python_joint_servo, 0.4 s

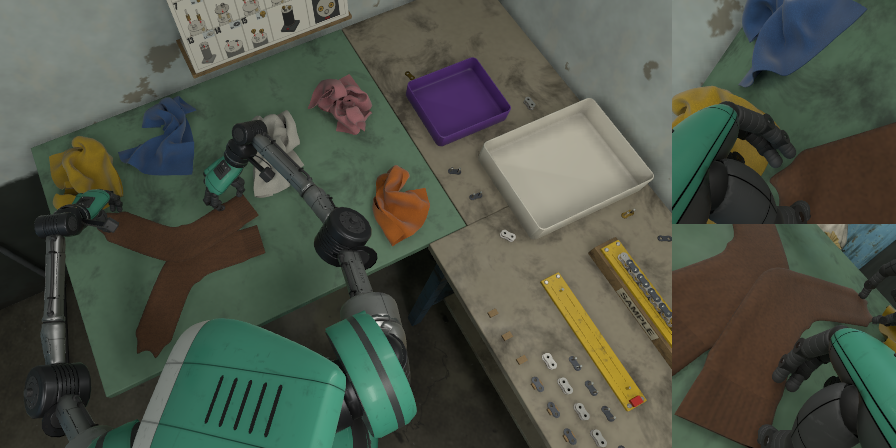R joints 75 17 -54 42 91 -86 -82, 611 -108 848, 0 0 -100, -15 99 0, 39, tips 15 20 124, 23 74 125, 6 73 125, -10 40 66, -22 39 59. L joints 64 25 -43 61 55 -62 -11, 688 174 848, 0 0 -100, -87 49 0, 39, tips 15 -20 124, 24 -74 125, 6 -73 125, -10 -40 66, -21 -39 59. Torso joints 230. Base. Camera -27 -108 2042, 35 -16 -92, -43 -90 0
right.servo_j([1.317, 0.299, -0.951, 0.732, 1.596, -1.498, -1.435])
right.gripper.move(0.039)
right.move_thumb(0.015, 0.020, 0.124)
right.move_index(0.023, 0.074, 0.125)
right.move_middle(0.006, 0.073, 0.125)
right.move_ring(-0.010, 0.040, 0.066)
right.move_little(-0.022, 0.039, 0.059)
left.servo_j([1.121, 0.443, -0.749, 1.071, 0.960, -1.086, -0.184])
left.gripper.move(0.039)
left.move_thumb(0.015, -0.020, 0.124)
left.move_index(0.024, -0.074, 0.125)
left.move_middle(0.006, -0.073, 0.125)
left.move_ring(-0.010, -0.040, 0.066)
left.move_little(-0.021, -0.039, 0.059)
torso.move(0.230)
base.move(0.000, 0.000, 0.000)

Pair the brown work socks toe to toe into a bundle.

right.servo_j([1.309, 0.287, -0.951, 0.705, 1.591, -1.487, -1.458])
right.gripper.move(0.042)
right.move_thumb(0.015, 0.018, 0.124)
right.move_index(0.023, 0.076, 0.125)
right.move_middle(0.006, 0.075, 0.125)
right.move_ring(-0.010, 0.040, 0.067)
right.move_little(-0.021, 0.039, 0.059)
left.servo_j([1.111, 0.435, -0.750, 1.054, 0.958, -1.066, -0.196])
left.gripper.move(0.042)
left.move_thumb(0.015, -0.018, 0.124)
left.move_index(0.024, -0.076, 0.125)
left.move_middle(0.006, -0.075, 0.125)
left.move_ring(-0.011, -0.040, 0.066)
left.move_little(-0.021, -0.039, 0.060)
base.move(0.000, 0.000, 0.001)
